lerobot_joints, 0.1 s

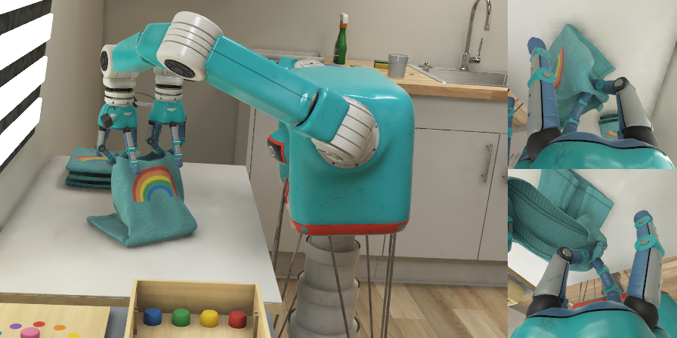R joints 96 30 -64 101 95 -99 -114, 398 -22 904, 0 -1 -100, -91 -42 0, 0, tips 0 -8 120, 75 0 122, 0 5 119, -83 0 119. L joints 119 35 -102 83 -60 73 100, 495 58 903, 1 1 -100, 80 60 1, 1, tips 0 8 120, 81 0 120, 0 -7 119, -75 0 122. Torso joints 313. Base. Camera 296 1572 1343, -6 -96 -28, -100 4 8
{"right_j1.pos": 95.7, "right_j2.pos": 30.0, "right_j3.pos": -64.4, "right_j4.pos": 100.8, "right_j5.pos": 95.4, "right_j6.pos": -98.6, "right_j7.pos": -113.9, "right_grip.pos": 0, "right_thumb_x.pos": 0.0, "right_thumb_y.pos": -7.8, "right_thumb_z.pos": 120.5, "right_index_x.pos": 74.8, "right_index_y.pos": 0.0, "right_index_z.pos": 122.3, "right_middle_x.pos": 0.0, "right_middle_y.pos": 5.1, "right_middle_z.pos": 118.7, "right_ring_x.pos": -83.4, "right_ring_y.pos": 0.0, "right_ring_z.pos": 118.5, "left_j1.pos": 118.9, "left_j2.pos": 34.6, "left_j3.pos": -102.4, "left_j4.pos": 83.0, "left_j5.pos": -59.7, "left_j6.pos": 73.0, "left_j7.pos": 100.1, "left_grip.pos": 1, "left_thumb_x.pos": 0.0, "left_thumb_y.pos": 8.3, "left_thumb_z.pos": 120.1, "left_index_x.pos": 80.8, "left_index_y.pos": 0.0, "left_index_z.pos": 120.1, "left_middle_x.pos": 0.0, "left_middle_y.pos": -6.5, "left_middle_z.pos": 118.7, "left_ring_x.pos": -74.9, "left_ring_y.pos": 0.0, "left_ring_z.pos": 121.7, "t1.pos": 313.1, "forward.pos": 0.0, "left.pos": 0.0, "turn_left.pos": 0.0}

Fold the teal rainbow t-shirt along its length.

{"right_j1.pos": 98.2, "right_j2.pos": 27.9, "right_j3.pos": -64.6, "right_j4.pos": 100.3, "right_j5.pos": 97.2, "right_j6.pos": -98.4, "right_j7.pos": -111.4, "right_grip.pos": 0, "right_thumb_x.pos": 0.0, "right_thumb_y.pos": 15.1, "right_thumb_z.pos": 102.3, "right_index_x.pos": 74.7, "right_index_y.pos": 0.0, "right_index_z.pos": 122.3, "right_middle_x.pos": 0.0, "right_middle_y.pos": -23.7, "right_middle_z.pos": 91.7, "right_ring_x.pos": -83.3, "right_ring_y.pos": 0.0, "right_ring_z.pos": 118.6, "left_j1.pos": 120.2, "left_j2.pos": 38.5, "left_j3.pos": -102.4, "left_j4.pos": 87.9, "left_j5.pos": -59.5, "left_j6.pos": 73.1, "left_j7.pos": 101.1, "left_grip.pos": 0, "left_thumb_x.pos": 0.0, "left_thumb_y.pos": -13.5, "left_thumb_z.pos": 102.8, "left_index_x.pos": 85.5, "left_index_y.pos": 0.0, "left_index_z.pos": 117.0, "left_middle_x.pos": 0.0, "left_middle_y.pos": 22.4, "left_middle_z.pos": 92.6, "left_ring_x.pos": -75.4, "left_ring_y.pos": 0.0, "left_ring_z.pos": 121.9, "t1.pos": 313.3, "forward.pos": 0.0, "left.pos": 0.0, "turn_left.pos": 0.0}
